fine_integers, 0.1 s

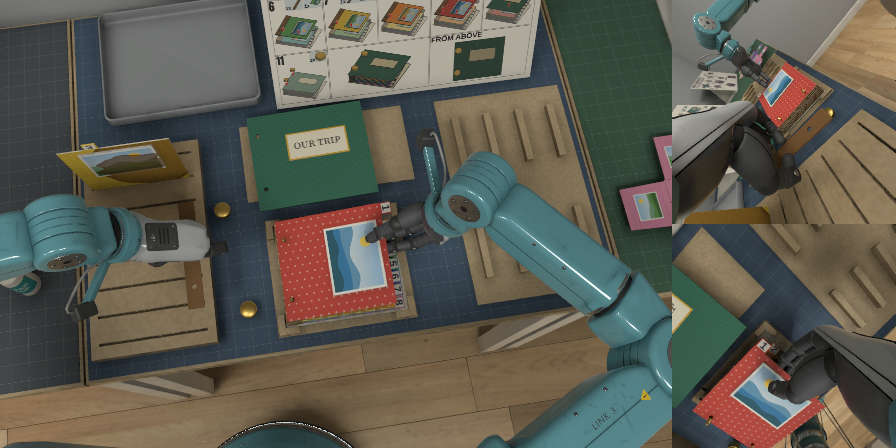R 451 -244 63, -2 82 -58, 0 -58 -82, 15, tips 15 32 124, 21 62 125, 5 61 125. L 457 21 91, 14 0 -99, -2 100 0, 9, tips 18 -30 107, 18 -62 108, 7 -45 64. Base. Camera 199 -143 979, 29 -4 -95, -14 -99 0
45107,-24392,6284,-21836,-139,142,1481,1489,3181,12426,2090,6174,12525,460,6150,12519,45708,2062,9053,-239,30029,16,864,1752,-2987,10695,1791,-6235,10811,651,-4468,6428,0,0,0

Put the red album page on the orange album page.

45182,-24738,5971,-22680,-153,121,1425,1500,3120,12425,2087,6177,12523,458,6098,12511,45707,2063,9053,-239,30031,10,0,1750,-3293,10496,1819,-5740,10580,652,-4470,6418,1,0,0
